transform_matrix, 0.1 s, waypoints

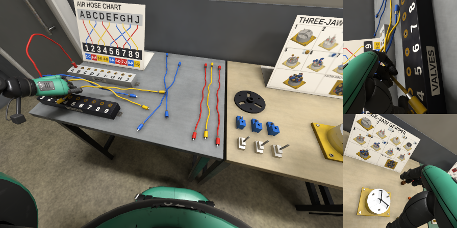R 297 -500 422, 1 0 -100, 86 -51 1, 96, tips 15 -12 123, 21 106 124, 4 106 125, -13 107 122, -28 104 102. L 491 484 56, 52 24 -82, -42 91 0, 26, tips 16 -18 106, 16 -75 107, 6 -44 74, -10 -40 66, -22 -39 59. Base. Head 5 48. Camera 127 7 473, 57 6 -82, 8 -100 -1
right matrix: 0.507 0.862 0.008 0.297 0.862 -0.507 0.000 -0.500 0.004 0.007 -1.000 0.422; gripper: 0.096; thumb: 0.015 -0.012 0.123; index: 0.021 0.106 0.124; middle: 0.004 0.106 0.125; ring: -0.013 0.107 0.122; little: -0.028 0.104 0.102
left matrix: -0.740 -0.422 0.524 0.491 -0.347 0.906 0.240 0.484 -0.576 -0.004 -0.817 0.056; gripper: 0.026; thumb: 0.016 -0.018 0.106; index: 0.016 -0.075 0.107; middle: 0.006 -0.044 0.074; ring: -0.010 -0.040 0.066; little: -0.022 -0.039 0.059
base: 0.000 0.000 0.000
head: 0.083 0.842

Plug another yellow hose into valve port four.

right matrix: 0.496 0.868 0.003 0.297 0.868 -0.496 -0.004 -0.501 -0.002 0.005 -1.000 0.423
left matrix: -0.819 -0.419 0.392 0.489 -0.381 0.908 0.174 0.480 -0.429 -0.007 -0.903 0.053; thumb: 0.017 -0.019 0.107; middle: 0.006 -0.043 0.074; little: -0.021 -0.039 0.060
head: 0.083 0.840
